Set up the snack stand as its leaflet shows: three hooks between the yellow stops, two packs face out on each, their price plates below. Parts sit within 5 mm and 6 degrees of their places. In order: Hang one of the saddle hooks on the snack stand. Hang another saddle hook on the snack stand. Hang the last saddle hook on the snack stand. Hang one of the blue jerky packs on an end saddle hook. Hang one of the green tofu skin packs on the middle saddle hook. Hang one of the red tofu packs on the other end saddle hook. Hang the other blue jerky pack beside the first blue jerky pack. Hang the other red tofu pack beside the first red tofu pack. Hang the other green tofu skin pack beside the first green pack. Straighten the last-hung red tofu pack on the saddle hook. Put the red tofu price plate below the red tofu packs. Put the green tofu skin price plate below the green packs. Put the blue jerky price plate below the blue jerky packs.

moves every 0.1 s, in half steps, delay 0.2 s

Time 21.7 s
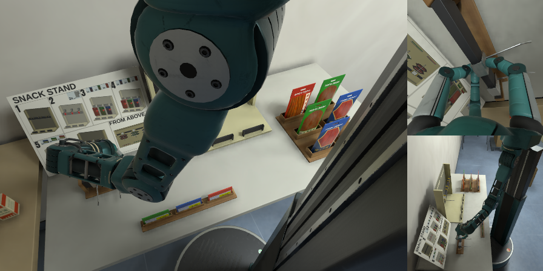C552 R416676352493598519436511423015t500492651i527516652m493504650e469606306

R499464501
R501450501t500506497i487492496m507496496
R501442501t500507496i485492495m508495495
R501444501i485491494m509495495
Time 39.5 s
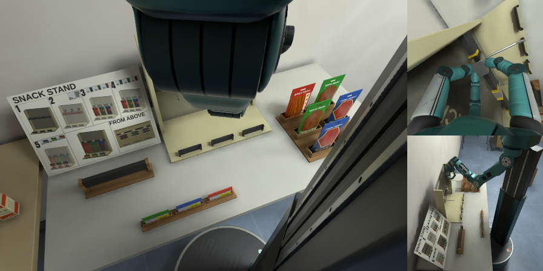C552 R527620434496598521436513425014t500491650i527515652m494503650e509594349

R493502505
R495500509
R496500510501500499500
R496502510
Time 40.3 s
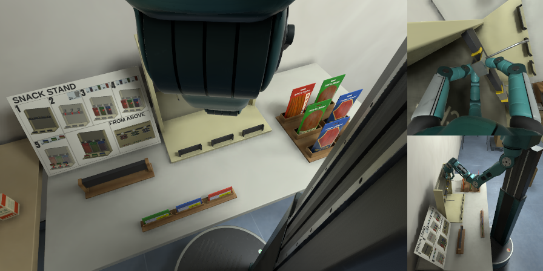C552 R525621436500598522435516426015t500491650i527516652m494503650e507593350

R499512501t500506497i486492495m509495494
R500512503
R500512503
R499512501
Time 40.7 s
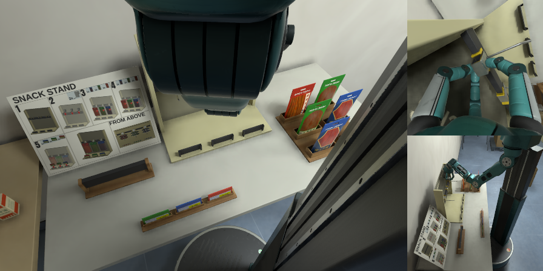C552 R525624436500598522435516426014t500492650i527515652m494503650e506593349

R499512501
R499512501
R499514501
R499514501
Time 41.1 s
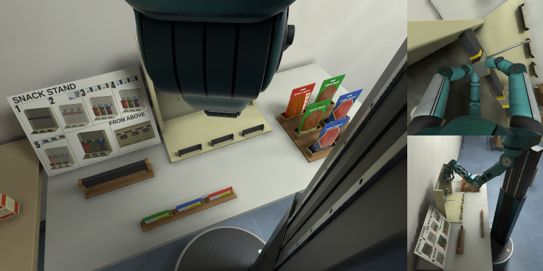C552 R525626436500598522435517426014t500492650i527515652m494503650e506594349

R499512501
R499510501
hold
R499504501
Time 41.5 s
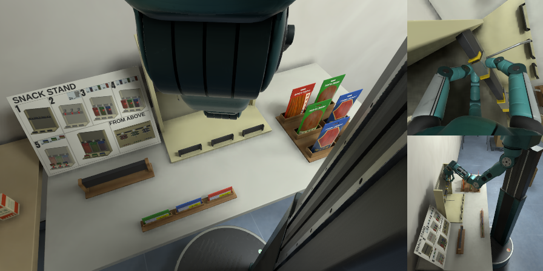C552 R525628436500598522435516426014t500492650i527515652m494503650e506594348

R499502501
hold
Rt500504498i487493495m508496495
R499500501t500494500i493496497m497502499
Rt500479502i502501500m481511502
Rt500477502i506504500m473515502
Rt500475502i507504501m474515502
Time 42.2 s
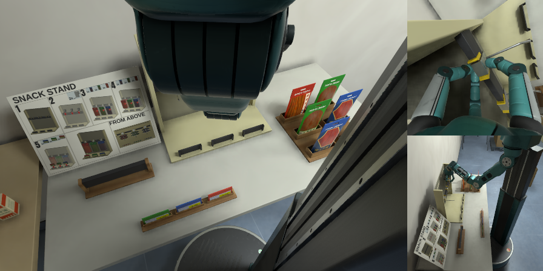C552 R525629436500598522435517426017t500489650i527515652m493504650e506595348

R499500501t500486501i506504501m485508501
Ri503502500
Ri501500500
R499496501m496503501
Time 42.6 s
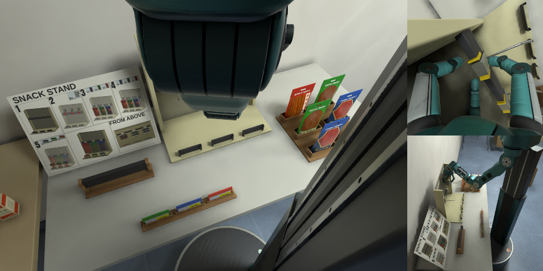C552 R525629436500598522435517426058t500462653i534519652m469518652e506595348

R499490501
R499480501m495503501
R500472503
R501468496t500505500i497498500m502499500
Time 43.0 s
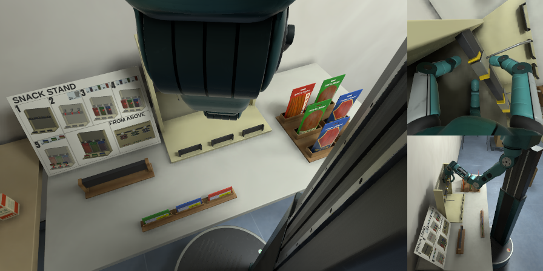C552 R525627436500598522435517426060t500461653i534520652m468519653e506594348

R503468470500504500500t500510500i492495500m509495500
R511478440496508499500t500513500i490494500m511494500
R529488415494512500500t500513500i490494500m511494500
R545498403492516500500t500506500i491495500m505497500
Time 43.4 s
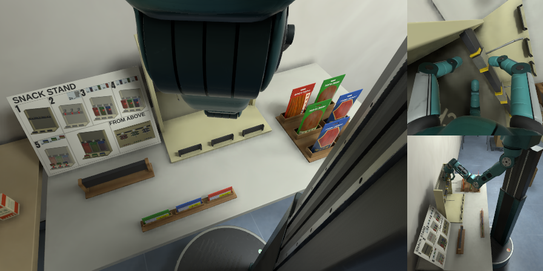C552 R525621432500598522434517427050t500468653i529517652m471517653e506596346

R555510401487516502500t500504500i496498500m505497500
R552516410486514503500t500502499m502499499
R541516429489510503500t500506498i496498498m507496497
R525512449492506503500t500501500i498499500m501499500
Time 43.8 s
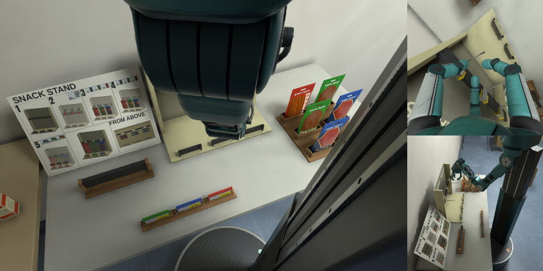C552 R535621412501599516427512433031t500477653i521512652m479512653e509602335

R510506474494502500500
hold
hold
Rt500499500
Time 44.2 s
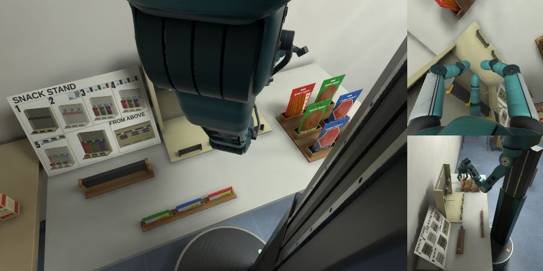C552 R539623403500599512424508436026t500479652i519511652m481511652e510604332

B500500501
B499500508
B496500520
B493500534
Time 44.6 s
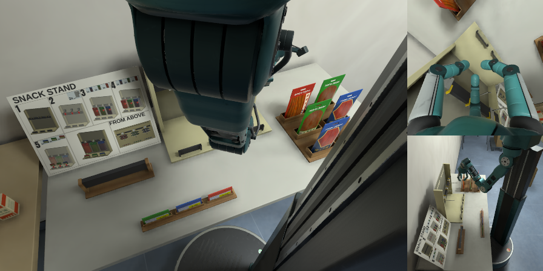C552 R539623403501599511424508435027t500478653i519511652m481511653e510604332

R499498499 B491500548
B489499560
B487499568
B486499575
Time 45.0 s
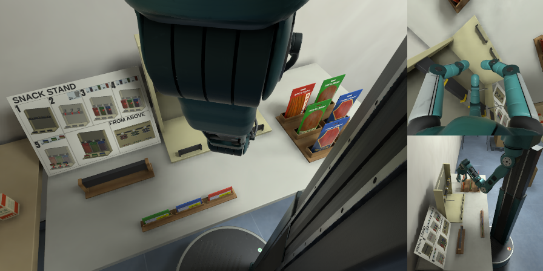C552 R530623403499599511431508428027t500478653i519511652m481511653e508604329

R500500500 B484499581
B483498584
R500500500 B483498586
B484498583
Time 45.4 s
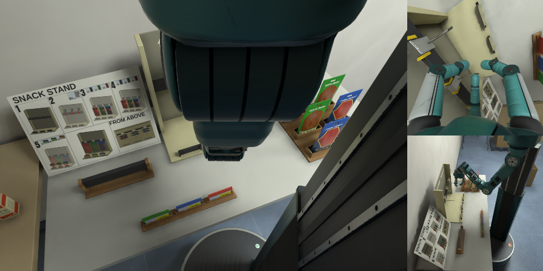C552 R511623401497599511447508416027t500478653i519511652m481511653e505604324

B485498578
B486499571
B488499562
B489499551
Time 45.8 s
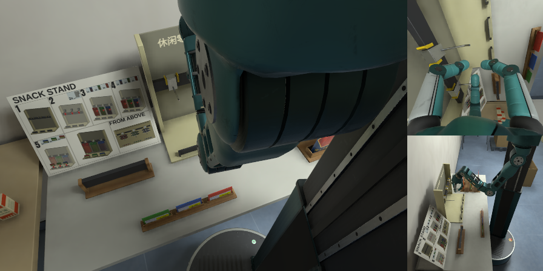C552 R492623394495599510468508406027t500478653i519511652m481511653e503604318

B492499539
R501500501 B494499526
R501500501 B497499511
R501500501 B493499496
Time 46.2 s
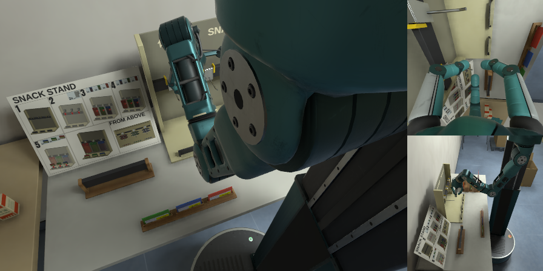C552 R481623388493599509481508402027t500478653i519511652m481511653e503604315

B482500481
B468500468
R513500504 B456501460
B447502451
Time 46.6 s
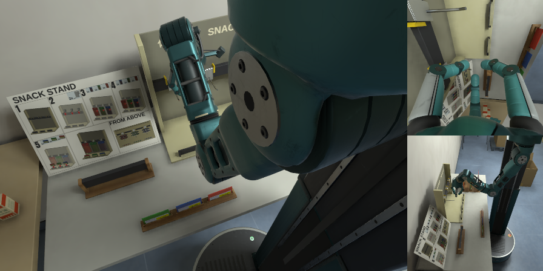C552 R488623390495599510478508403027t500478653i519511652m481511653e512604318

B441502444
B440502443
B443502444
B449502449
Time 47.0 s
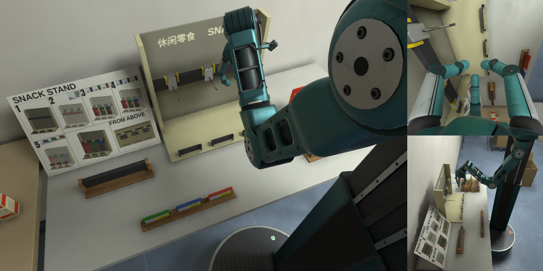C552 R530623400495599510464507407027t500478653i519511652m481511653e542604325

B459501458
B472501471
B486500485
R487500499
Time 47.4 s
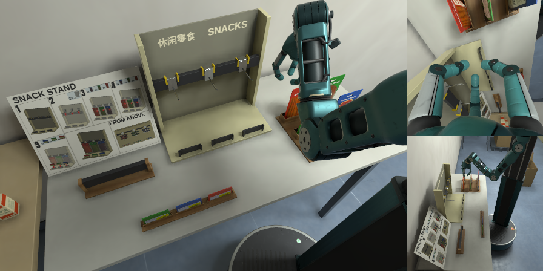C552 R567623403496599511451507413027t500478653i519511652m481511653e565604327

hold
hold
hold
hold
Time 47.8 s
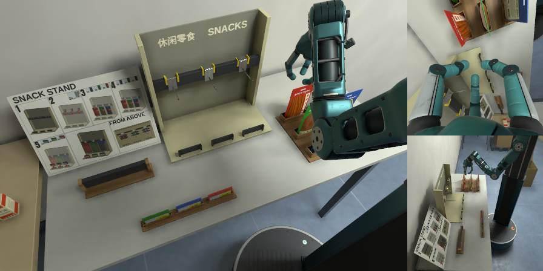C552 R568623403497599511450508414027t500478653i519511652m481511653e566604327

hold
hold
hold
hold
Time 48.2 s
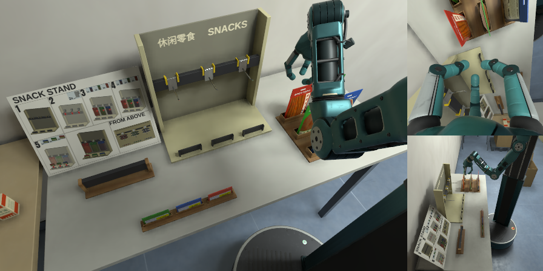C552 R570623403497599511450508414027t500478653i519511652m481511653e566604327

R512508487499502499500
R530518470497504500500
R546528453496508499500
R555536442493510499500
